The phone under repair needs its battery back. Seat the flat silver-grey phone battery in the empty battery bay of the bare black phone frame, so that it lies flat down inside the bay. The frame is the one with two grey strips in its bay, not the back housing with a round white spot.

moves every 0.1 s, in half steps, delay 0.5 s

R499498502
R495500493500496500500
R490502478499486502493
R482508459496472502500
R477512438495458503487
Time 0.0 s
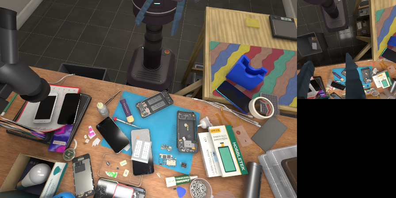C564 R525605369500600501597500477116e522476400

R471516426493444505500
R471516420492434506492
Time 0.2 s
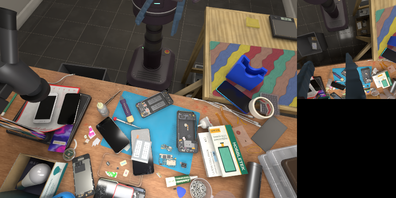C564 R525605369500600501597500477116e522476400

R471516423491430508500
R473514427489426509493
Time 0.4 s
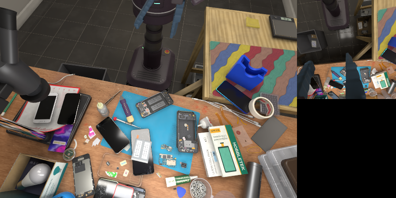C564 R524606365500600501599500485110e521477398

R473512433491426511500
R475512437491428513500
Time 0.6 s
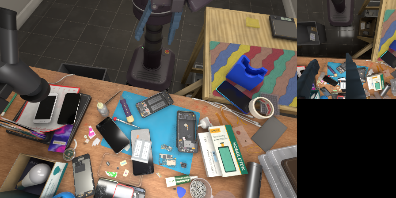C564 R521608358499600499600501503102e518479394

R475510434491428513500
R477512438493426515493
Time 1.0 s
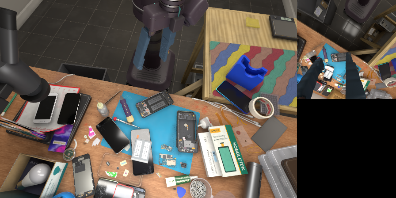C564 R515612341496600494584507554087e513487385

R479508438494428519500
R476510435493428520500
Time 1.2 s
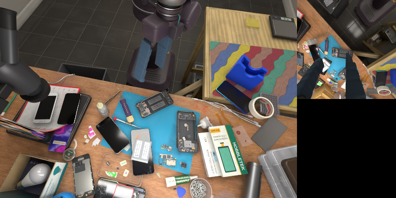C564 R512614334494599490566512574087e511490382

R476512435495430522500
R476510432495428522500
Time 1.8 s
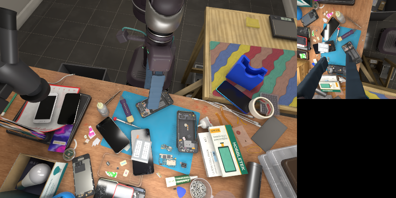C564 R504619314489597480487518598071e511502375

R470534422497430529500
R466546416498430530500
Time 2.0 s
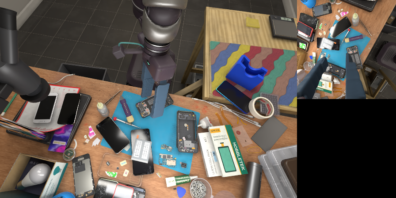C564 R501621307487597477460516590071e512506371

R470558427498444524500
R477566441496466515500
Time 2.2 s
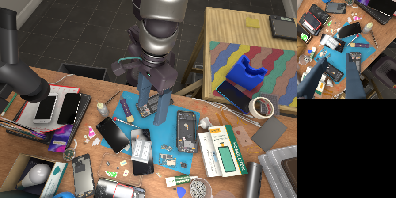C564 R498623300485596474437511577071e513511368

R485560459494482508500
R491548479e467558496
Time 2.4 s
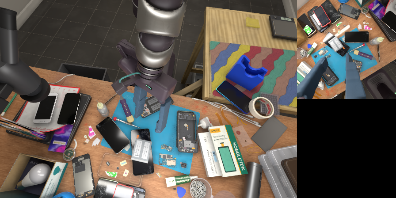C564 R495626291484594471418503557071e514517364

R498526490e469528500
R503512497
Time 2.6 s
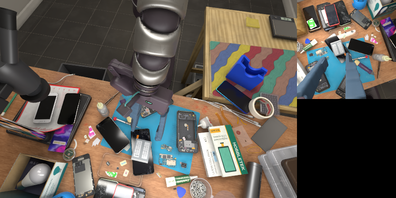C564 R492633283482593469407493535071e513526359

R504508501
R500492500
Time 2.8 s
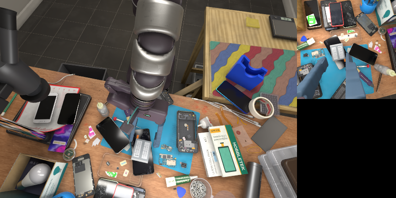C564 R489640277481593468404489525071e512538355

R497498503
R500498503
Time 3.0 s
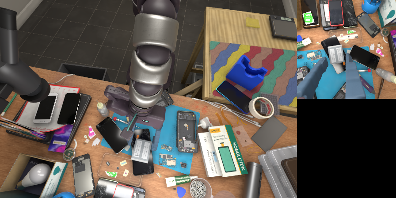C564 R488644275480592467404488525071e509545354

hold
R502496501
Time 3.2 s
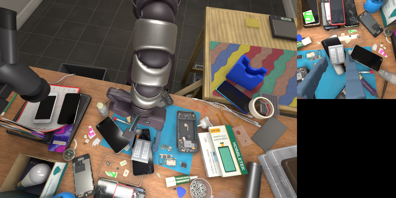C564 R489647275481592466404489524071e508547355

hold
R500492503
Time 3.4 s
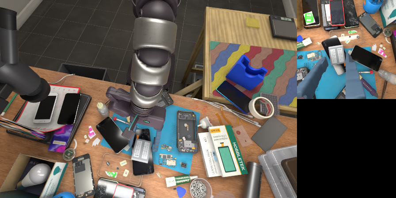C564 R489646275481592465404489524071e507547355

hold
hold
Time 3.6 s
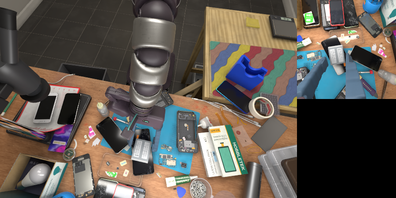C564 R488646275481592465404489524071e507546355

hold
R502498501
R504502501498502499500
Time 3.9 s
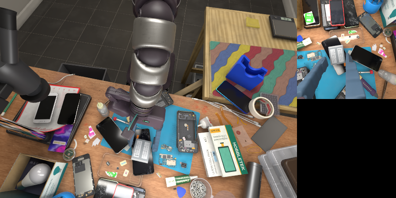C564 R489646275481592465404489524071e507546355

R506504502
R506506502
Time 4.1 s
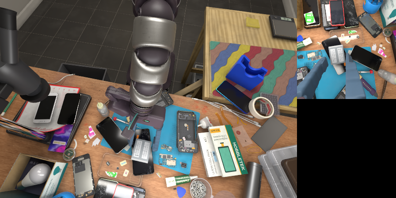C564 R489645275481592465404489524071e507545355

R502506501
R500506500
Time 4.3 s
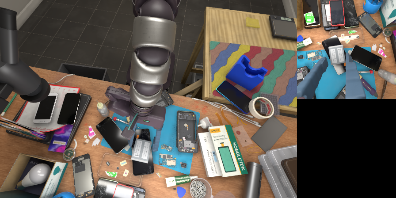C564 R489645275481592465404489524071e507546355

R499506502
R500508503
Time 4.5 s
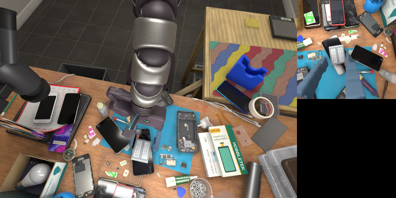C564 R489646275481592465404490525071e507546355

R500508503
R499506502
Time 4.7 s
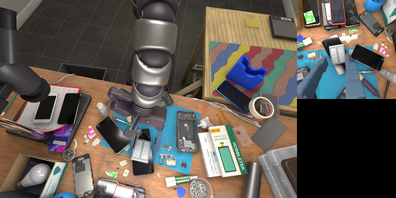C564 R490647275481592465404490525071e508547355

R499504502
R500502500
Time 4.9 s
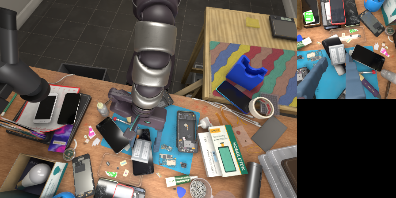C564 R490648275481592465404490525071e508548355

R500500500498500499482
R500496503500500500500
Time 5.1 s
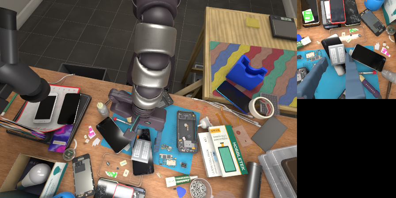C564 R490650275481592465404490525071e508549355

hold
hold
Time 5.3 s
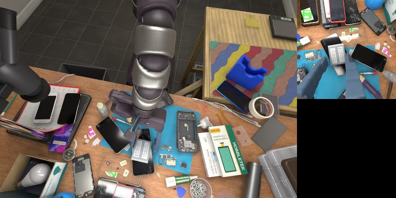C564 R490651275481592465404490525071e508550355

hold
hold
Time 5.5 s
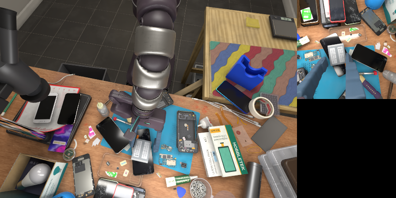C564 R490651275481592465404490525071e508551355

hold
R499484502500500500490
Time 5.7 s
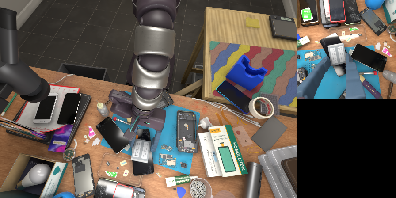C564 R490651275481592465404490525062e508551355

R502468504500502500500
R507452519503510497500
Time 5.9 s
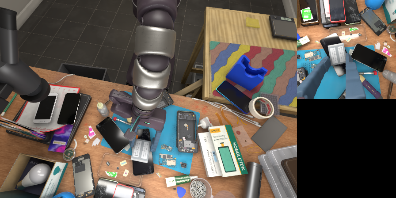C564 R490651275481592465404490525061e508551355

R516448537505518494500
R521452552508526494500
R525470560511530493500
R529484564512534492500
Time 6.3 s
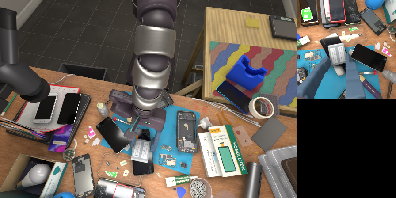C564 R490650275481592465404490525061e508550355

R528492560511534493500
R528496560511534493500
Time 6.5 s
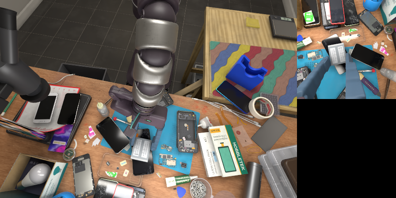C564 R490646277481592465404491528061e509543355

R526498559510534495500
R525498558511534496500
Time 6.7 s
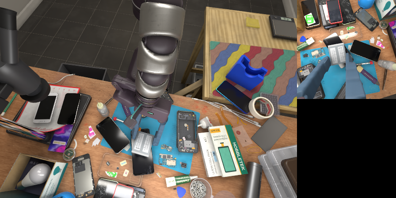C564 R493641282480592467407493536061e511535357

R525496558510534498500
R526496559508534496500
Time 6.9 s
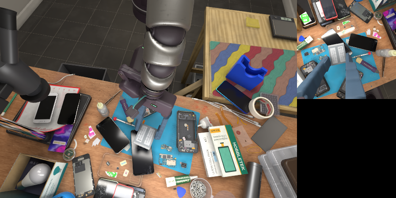C564 R496639289479594473412494547061e514530358

R529496561508532499500
R530500567508534499500
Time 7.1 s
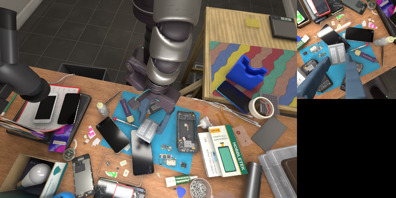C564 R499639295479595478418495557061e517527359

R534506574508532499500
R533516573508526499500
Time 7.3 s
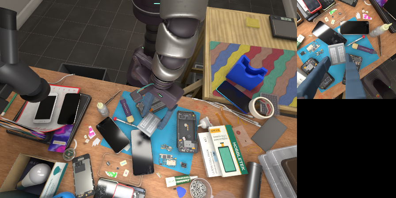C564 R502639301478596484426494567061e520525359

R528524563507518501500
R518530541504510501500
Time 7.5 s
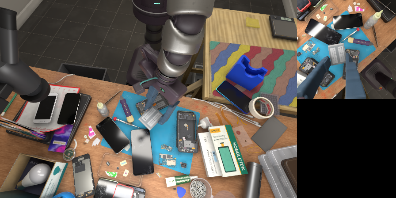C564 R505639307477597488435494576061e522523361

R507526516
R502518504
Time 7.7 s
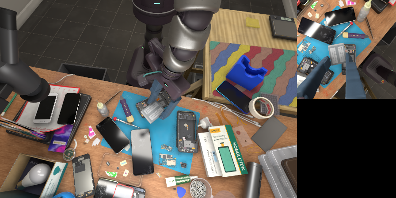C564 R508639314476597493445492583061e526521362

R499510504
R497502503
